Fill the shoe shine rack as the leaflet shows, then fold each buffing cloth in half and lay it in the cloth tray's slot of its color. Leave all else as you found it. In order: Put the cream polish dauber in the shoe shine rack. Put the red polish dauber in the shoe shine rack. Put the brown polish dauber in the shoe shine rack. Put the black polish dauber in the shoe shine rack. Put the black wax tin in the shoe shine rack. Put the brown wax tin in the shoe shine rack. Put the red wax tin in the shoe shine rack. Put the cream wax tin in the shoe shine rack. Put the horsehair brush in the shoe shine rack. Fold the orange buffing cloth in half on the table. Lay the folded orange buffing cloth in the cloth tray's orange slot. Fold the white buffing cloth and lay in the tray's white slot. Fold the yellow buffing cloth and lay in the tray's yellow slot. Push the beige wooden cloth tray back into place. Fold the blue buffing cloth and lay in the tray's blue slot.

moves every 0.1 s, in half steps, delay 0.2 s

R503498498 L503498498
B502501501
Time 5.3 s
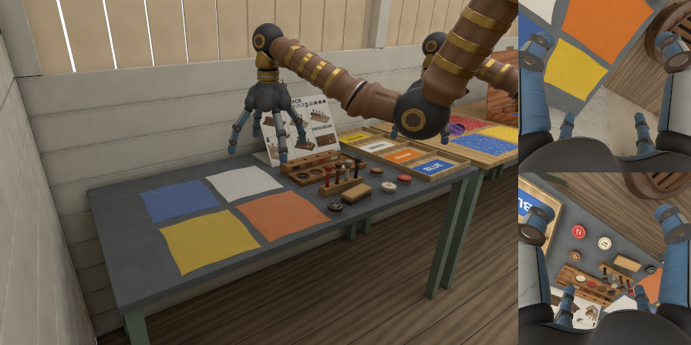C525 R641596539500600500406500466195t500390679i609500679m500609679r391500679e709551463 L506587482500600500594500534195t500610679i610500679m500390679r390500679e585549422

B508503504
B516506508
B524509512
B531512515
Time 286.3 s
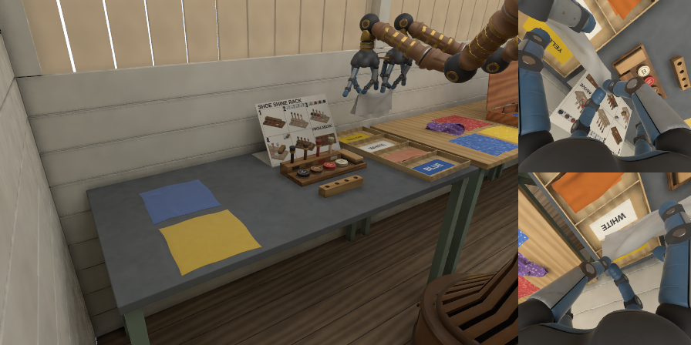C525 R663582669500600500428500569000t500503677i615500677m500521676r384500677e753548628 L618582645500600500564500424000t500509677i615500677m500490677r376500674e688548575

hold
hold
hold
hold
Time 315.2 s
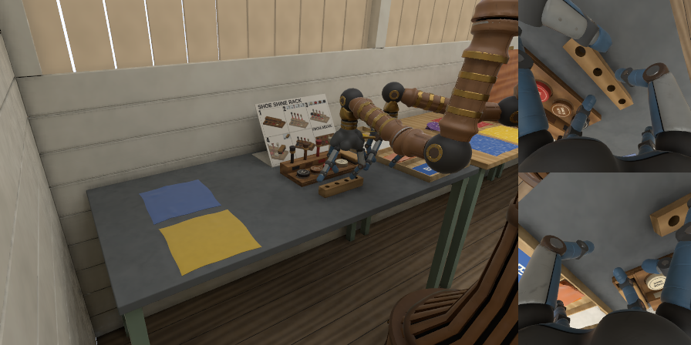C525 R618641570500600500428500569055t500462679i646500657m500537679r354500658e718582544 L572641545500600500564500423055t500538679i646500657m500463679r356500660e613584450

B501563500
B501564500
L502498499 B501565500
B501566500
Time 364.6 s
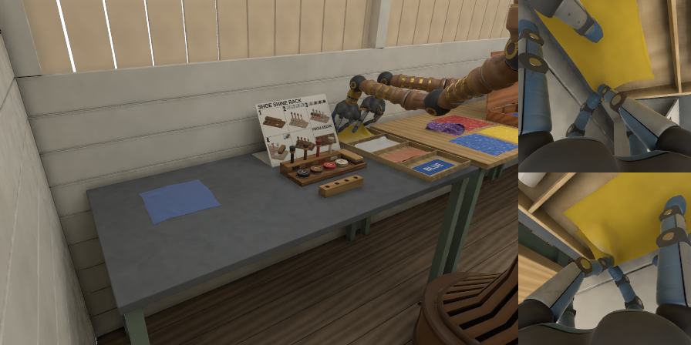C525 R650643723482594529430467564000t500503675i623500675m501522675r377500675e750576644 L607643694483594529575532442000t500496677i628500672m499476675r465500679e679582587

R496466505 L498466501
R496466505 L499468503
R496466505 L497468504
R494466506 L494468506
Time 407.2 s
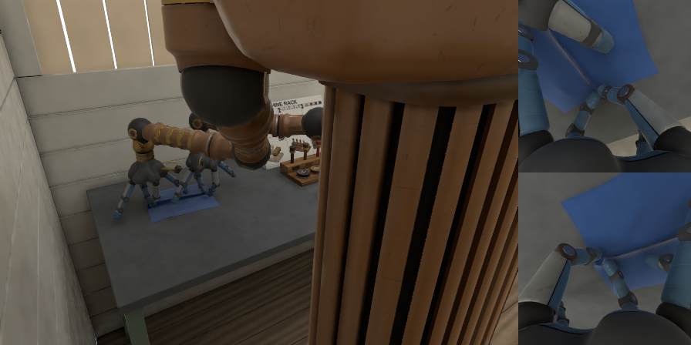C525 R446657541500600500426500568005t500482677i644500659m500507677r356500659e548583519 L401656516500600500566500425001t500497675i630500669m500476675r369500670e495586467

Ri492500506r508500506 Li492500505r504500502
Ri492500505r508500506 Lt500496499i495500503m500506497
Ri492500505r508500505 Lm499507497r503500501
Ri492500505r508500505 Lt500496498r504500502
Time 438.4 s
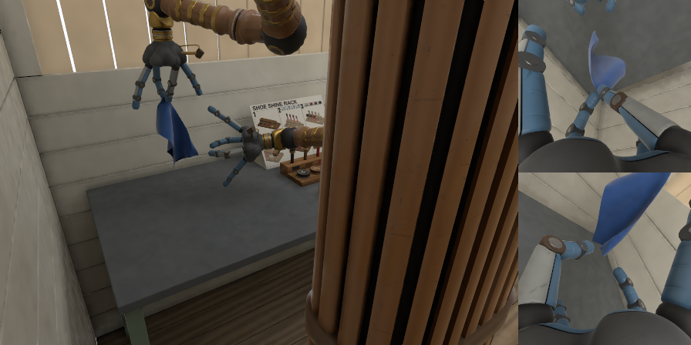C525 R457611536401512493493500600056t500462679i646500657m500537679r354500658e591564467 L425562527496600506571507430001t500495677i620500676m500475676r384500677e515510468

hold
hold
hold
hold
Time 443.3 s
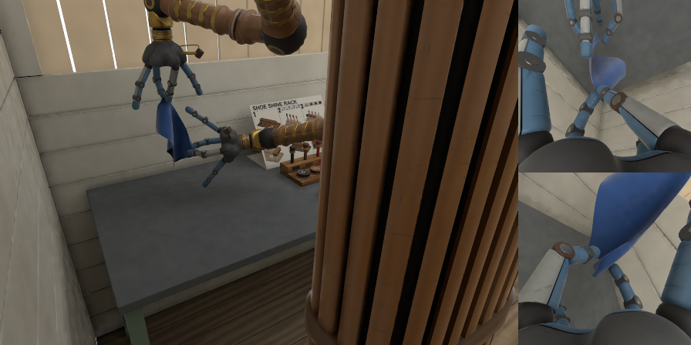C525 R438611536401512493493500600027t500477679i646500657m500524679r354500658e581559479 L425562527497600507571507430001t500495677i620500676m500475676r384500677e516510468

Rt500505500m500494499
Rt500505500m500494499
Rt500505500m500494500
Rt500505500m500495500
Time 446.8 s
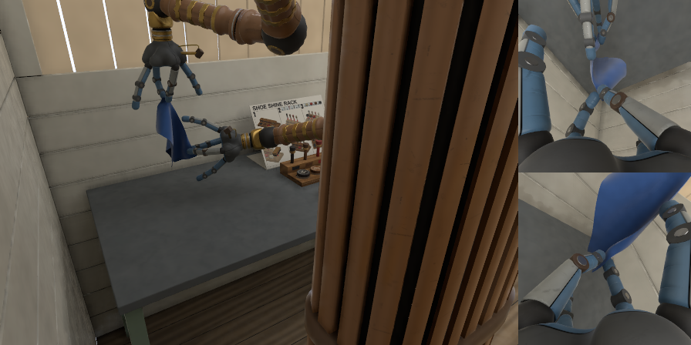C525 R439611536401514490490499599000t500489682i616500677m500507683r384500677e581558481 L425563526496600507571508430001t500495677i620500676m500475676r384500677e516510468

R517496502501486490500i499500501 L494508485500496500500
R516496500501484490500 L496508484
R515494498504482491500 L497508486500496500500
R515496498504484491500 L497508486
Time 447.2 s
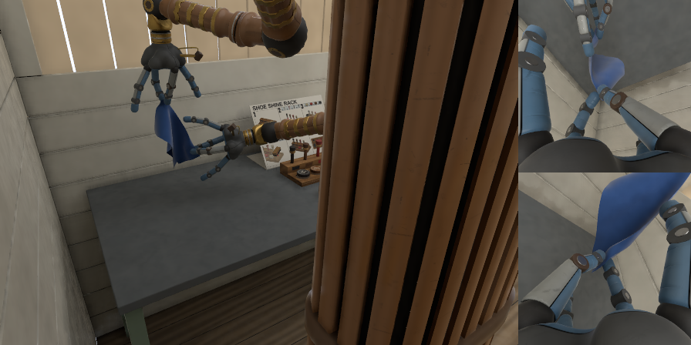C525 R442611536404519481481499598000t500489682i616500677m500507683r384500677e582555487 L424564524496600506573507432001t500495677i620500676m500475676r384500677e516512467

R514496501503484489500 L497508486500498500500
R513494499503484489500 L497510486500498500500
R513492499506484490500 L497510486500496500500
R512492498505484488500e495472544 L497510486
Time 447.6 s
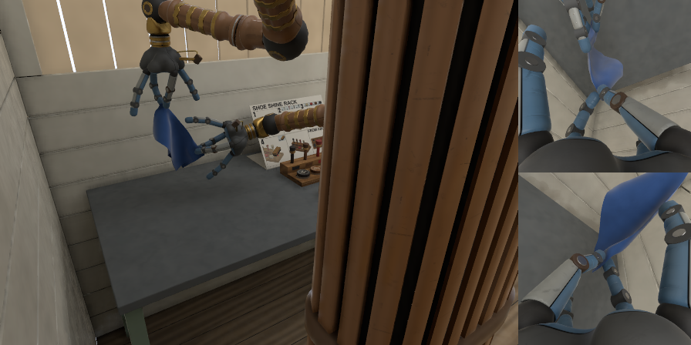C525 R445611536408527470469499595000t500489682i615500677m500507683r384500677e583551494 L423567522496600506574507433001t500495677i620500676m500475676r384500677e516513466

R512492498505484488500 L499510487500498500500
R513492499507484487500 L499510487500498500500
R512492498507484487500 L498510485502496499500
R512490498508486489500 L498512485e498498501
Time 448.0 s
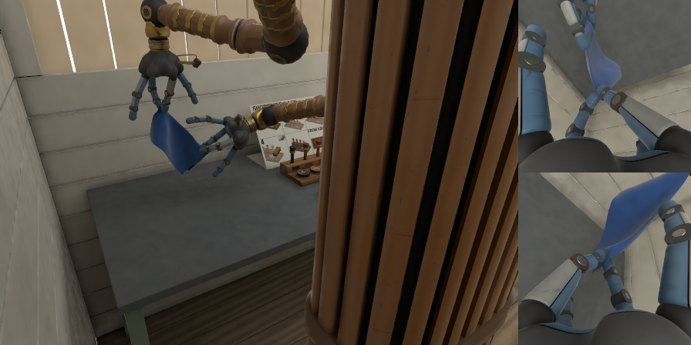C525 R449610536415535461458498591000t500489682i615500677m500507683r384500677e583547501 L423569520495600506575507435001t500495677i620500676m500475676r384500677e517515465

R511492496508486489500 L499512487500498500500
R511492496508486486500 L499510487
R511490496508486486500 L498510485500498500500
R511490496510486485500 L498512485
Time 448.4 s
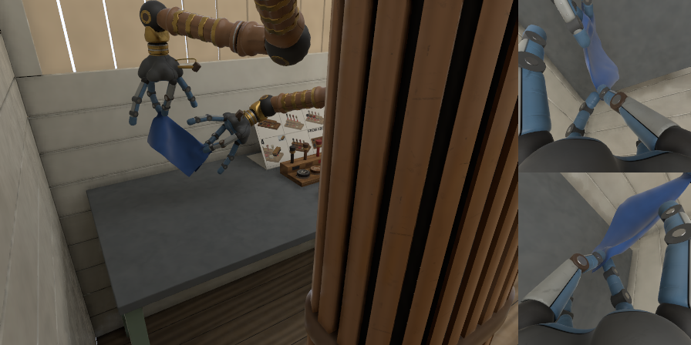C525 R452609536424546454447497585000t500489682i615500677m500507683r384500677e583542507 L423572517496600506577507436001t500495677i620500676m500475676r384500677e518516464

R511490496511486487500 L498512485500498500500
R509492495511488487500 L498512485
R509492495510488485500 L498514485500498500500
R510490492513488486500 L499514487
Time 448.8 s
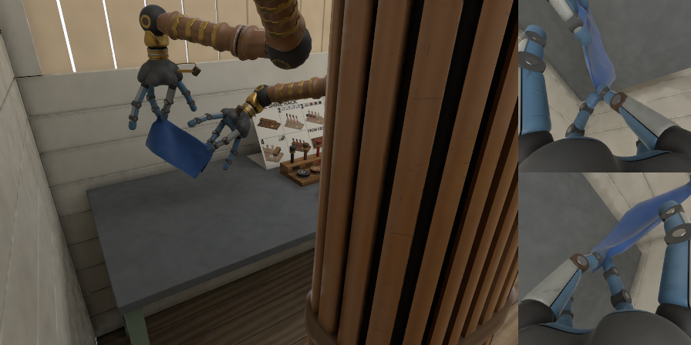C525 R454608536433556452440496580000t500489682i615500677m500507683r384500677e584538512 L423575515496600506578507437001t500495677i620500676m500475676r384500677e518518462

R508488493513490486500e493470529 L500512488500498500500
R509490495513490486500 L502512487
R510490497513490486500 L504514486
R508490493515490485500 L501514486500498500500
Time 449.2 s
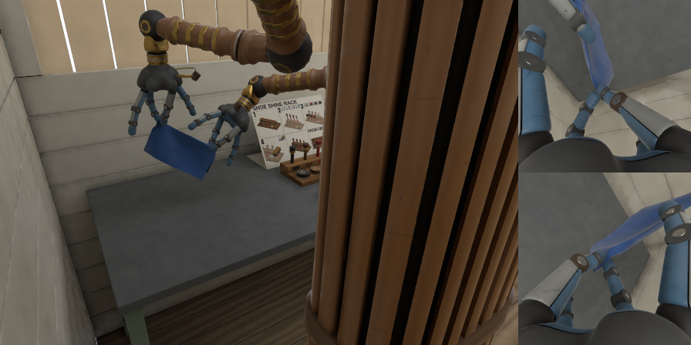C525 R457607535443567452433496574000t500489682i615500677m500507683r384500677e584532517 L423578513495600506579507439001t500495677i620500676m500475676r384500677e519520461

R510490492515490485500 L499512487
R508488493516490487500 L499514487
R508490493516490487500 L502514487
R508490493516492487500 L502514487
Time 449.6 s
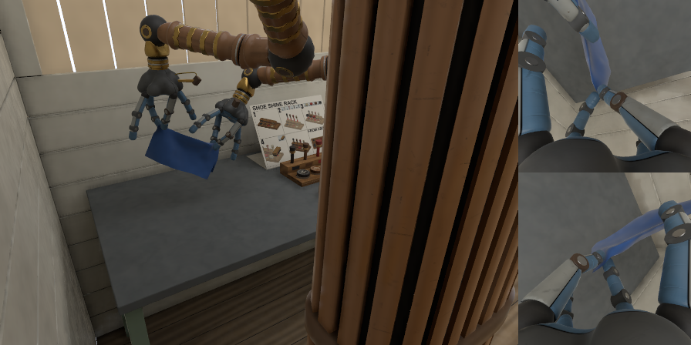C525 R459605535454578457428496569000t500489682i615500677m500507683r384500677e584527522 L423581510495600506579507439001t500495677i620500676m500475676r384500677e519522459

R507490492514492488500 L501514486
R508488493512492489500 L503514485
R509490491512494489500e489474518 L504514486
R509490491513494490500 L503514489
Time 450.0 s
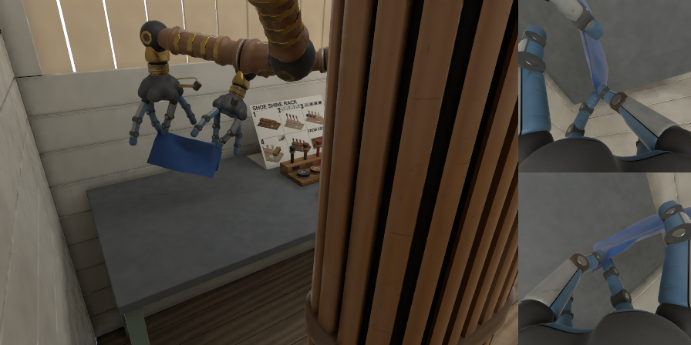C525 R461604534464586463423495564000t500489682i615500677m500507683r384500677e583523525 L424585508495600506579507439001t500495677i620500676m500475676r384500677e520525457

R507490492511494491500 L503514489
R505488493511494491500 L505516488
R506490490513496490500 L505516488e500500500
R507490492513496490500 L505516488
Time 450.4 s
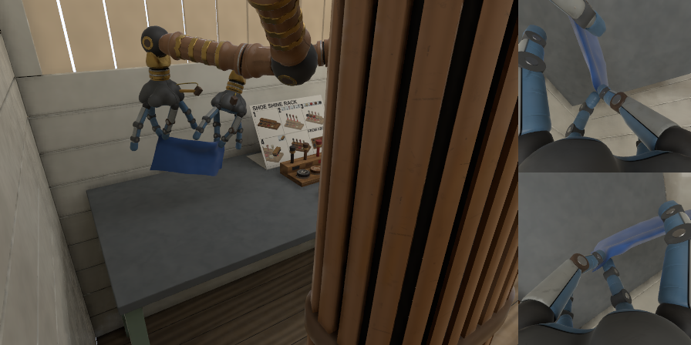C525 R463602534472591470420495560000t500489682i615500677m500507683r384500677e582518528 L424588506495600506579507439001t500495677i620500676m500475676r384500677e521527455

R505490493511496491500 L505516488502500499500
R507492492511496491500 L504516486
R506490490514498492500 L505516488
R504488491514498492500 L505514488
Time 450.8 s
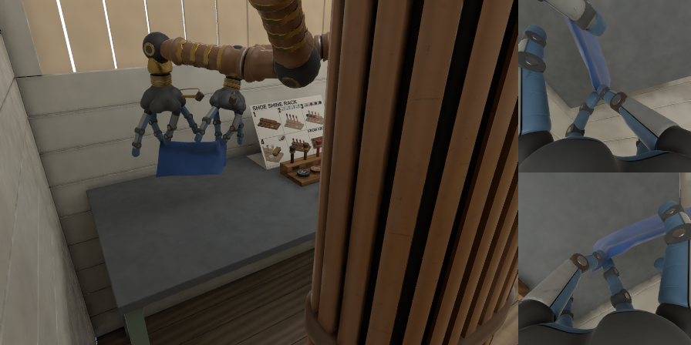C525 R465601533479595478418495557000t500489682i615500677m500507683r384500677e581515530 L426592504496600506579507439001t500495677i620500676m500475676r384500677e523528453

R505490488511498491500 L507514487500502500500
R505490488511500491500 L506514490
R504490491514500492500e480478509 L506516490
R503492489514500492500 L506514490
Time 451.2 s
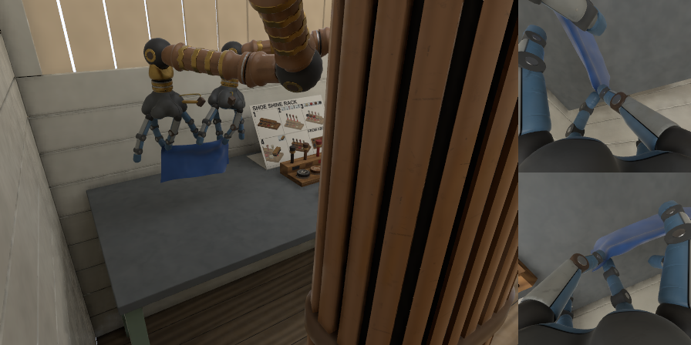C525 R467599531485598487417494556000t500489682i615500677m500507683r384500677e580512532 L427596502496600506579507439001t500495677i620500676m500475676r384500677e524530451

R503494489511500491500 L506512490500502500500
R503498489511500491500 L506510490
R504502491513500490500 L508506489
R504502491512502493500 L506502490
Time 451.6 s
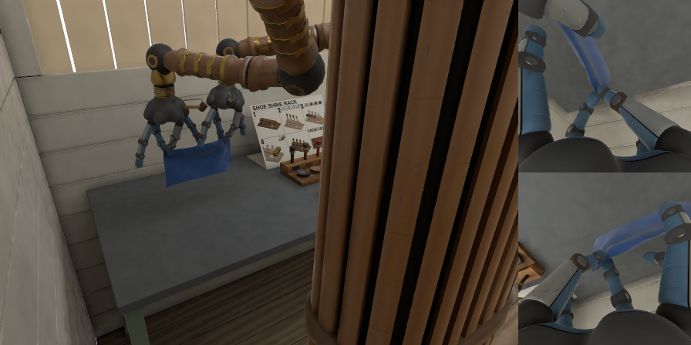C525 R468598530490599497417494555000t500489682i615500677m500507683r384500677e576508533 L428599501496600506578507438001t500495677i620500676m500475676r384500677e525531448

R502500492509502495500 L505502493
R502500492507500496500
L503500496
R500500496502500499500
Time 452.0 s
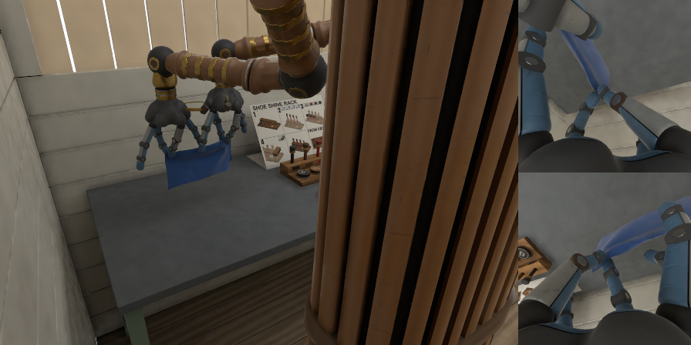C525 R469598529495600505417494555000t500489682i615500677m500507683r384500677e574508533 L430600499496600506578507438001t500495677i620500676m500475676r384500677e526532447

hold
hold
hold
hold
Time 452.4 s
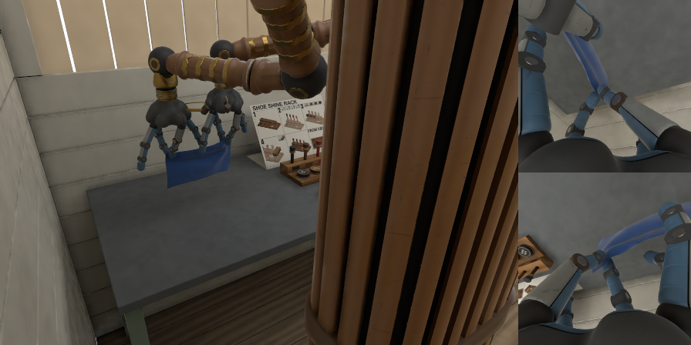C525 R469599529496600506417493555000t500489682i615500677m500507683r384500677e573507533 L430600499496600506578507438001t500495677i620500676m500475676r384500677e526532447

hold
hold
hold
hold
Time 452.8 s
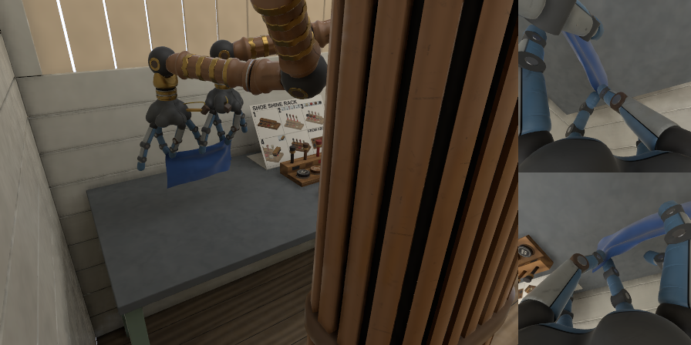C525 R469599529496600506417493555000t500489682i615500677m500507683r384500677e573507533 L430600499496600506578507438001t500495677i620500676m500475676r384500677e526532447

hold
L500498496
hold
hold
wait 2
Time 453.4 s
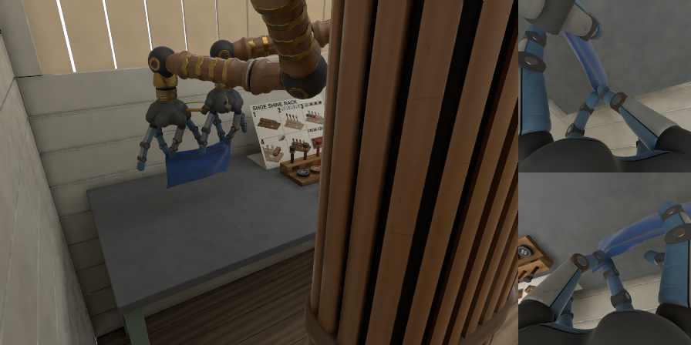C525 R469599529496600506417493555000t500489682i615500677m500507683r384500677e573507533 L430600499496600506578507438001t500495677i620500676m500475676r384500677e526532447

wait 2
B500497500
B500493500
L502498499500502500500 B500489500
L504498500 B499485500
L504498500500500500500 B499481500
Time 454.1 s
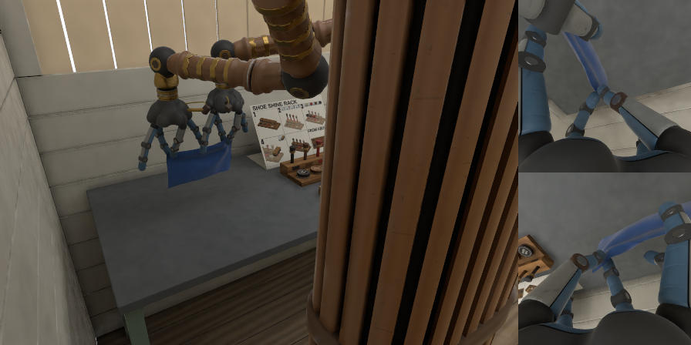C525 R471599530496600506417493555000t500489682i615500677m500507683r384500677e576507534 L432600501496600506578507437001t500495677i620500676m500475676r384500677e528532448

L503498498 B500478500
B500474500
B499471500
B499468500
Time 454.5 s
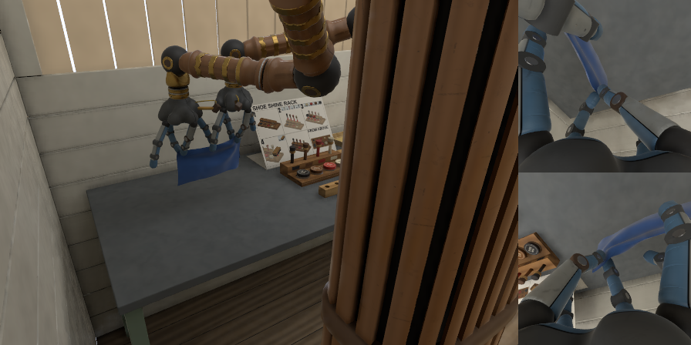C525 R479598535496600506417493555000t500489682i615500677m500507683r384500677e584507539 L440600505496600506578507437001t500495677i620500676m500475676r384500677e537532453

B499464500
B499461500
B499458500
B499455500
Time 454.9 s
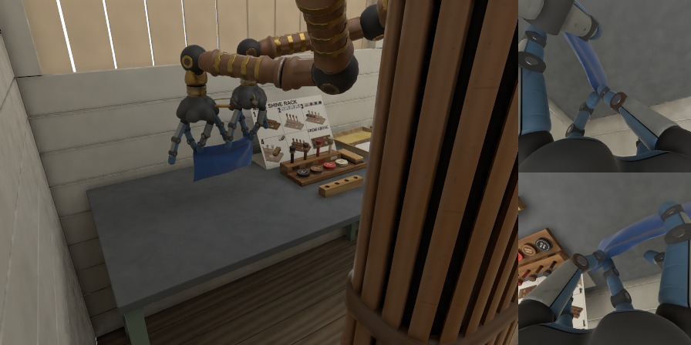C525 R493599542496600506417493555000t500489682i615500677m500507683r384500677e598507547 L454600513496600506578507437001t500495677i620500676m500475676r384500677e550532461

B499452500
B499450500
B498448500
B498445500
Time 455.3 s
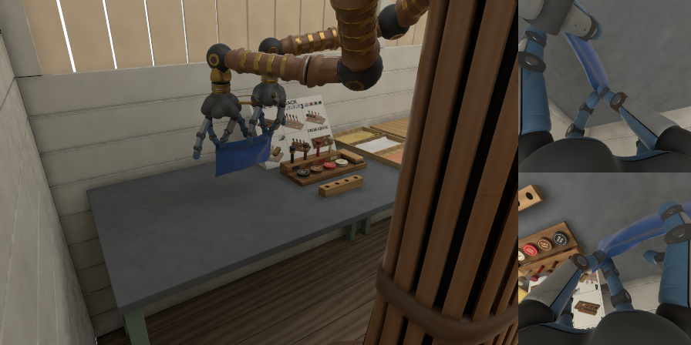C525 R511599553496600506417493555000t500489682i615500677m500507683r384500677e616507557 L472600523496600506578507437001t500495677i620500676m500475676r384500677e568532471

B499443500
B499441500
B498440500
B498439500
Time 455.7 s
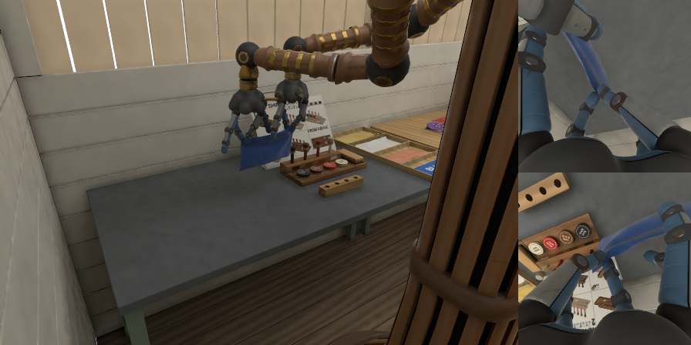C525 R536599567496600506417493555000t500489682i615500677m500507683r384500677e638507569 L497600537496600506578507437001t500495677i620500676m500475676r384500677e590532483

B499438500
B499436500
B498436500
B498436500
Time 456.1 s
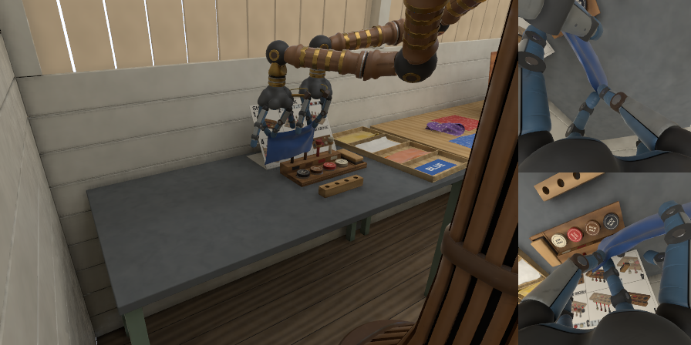C525 R557598579496600506417493555000t500489682i615500677m500507683r384500677e662507583 L518600549496600506578507437001t500495677i620500676m500475676r384500677e614532497

B498435500
B498435500
B499435500
B499436500
